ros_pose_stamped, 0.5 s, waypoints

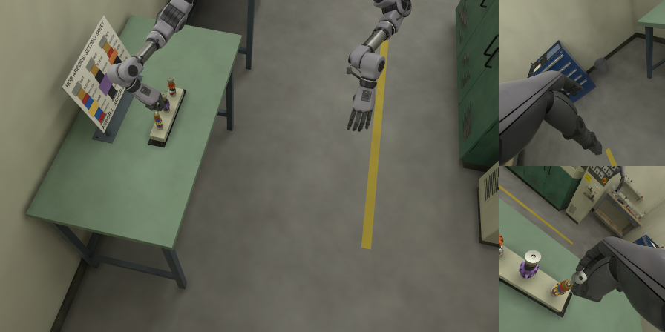R 497 -393 205, 0 0 -100, -6 100 0, 23, tips 15 26 124, 22 64 125, 5 64 126, -12 42 56, -28 39 51. L 408 432 305, 0 0 -100, -100 0 0, 96, tips 15 12 123, 26 -105 124, 5 -106 125, -16 -106 122, -40 -102 103. Base. Camera 1511 223 1677, -49 -9 -87, -23 97 3
right_pose: {position: {x: 0.4969, y: -0.3930, z: 0.2048}, orientation: {x: -0.028, y: 1.000, z: -0.001, w: 0.001}}
right_gripper: {position: 0.0226}
right_thumb: {thumb_x: 0.0147, thumb_y: 0.0261, thumb_z: 0.1244}
right_index: {index_x: 0.0220, index_y: 0.0638, index_z: 0.1253}
right_middle: {middle_x: 0.0050, middle_y: 0.0636, middle_z: 0.1260}
right_ring: {ring_x: -0.0117, ring_y: 0.0419, ring_z: 0.0558}
right_little: {little_x: -0.0275, little_y: 0.0392, little_z: 0.0514}
left_pose: {position: {x: 0.4079, y: 0.4321, z: 0.3050}, orientation: {x: -0.707, y: 0.707, z: 0.000, w: 0.001}}
left_gripper: {position: 0.0960}
left_thumb: {thumb_x: 0.0150, thumb_y: 0.0120, thumb_z: 0.1231}
left_index: {index_x: 0.0259, index_y: -0.1054, index_z: 0.1244}
left_middle: {middle_x: 0.0050, middle_y: -0.1062, middle_z: 0.1253}
left_ring: {ring_x: -0.0161, ring_y: -0.1063, ring_z: 0.1217}
left_little: {little_x: -0.0397, little_y: -0.1020, little_z: 0.1032}
base: {forward: 0.0000, left: 0.0000, turn_left: 0.000}

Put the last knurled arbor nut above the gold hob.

right_pose: {position: {x: 0.4968, y: -0.3914, z: 0.1899}, orientation: {x: -0.027, y: 1.000, z: -0.001, w: 0.000}}
right_gripper: {position: 0.0080}
right_thumb: {thumb_x: 0.0162, thumb_y: 0.0442, thumb_z: 0.1195}
right_index: {index_x: 0.0215, index_y: 0.0571, index_z: 0.1234}
right_middle: {middle_x: 0.0050, middle_y: 0.0516, middle_z: 0.1209}
right_ring: {ring_x: -0.0117, ring_y: 0.0429, ring_z: 0.0558}
right_little: {little_x: -0.0275, little_y: 0.0402, little_z: 0.0504}
left_pose: {position: {x: 0.4079, y: 0.4320, z: 0.3050}, orientation: {x: -0.707, y: 0.707, z: 0.000, w: 0.000}}
base: {forward: -0.0001, left: 0.0000, turn_left: 0.000}
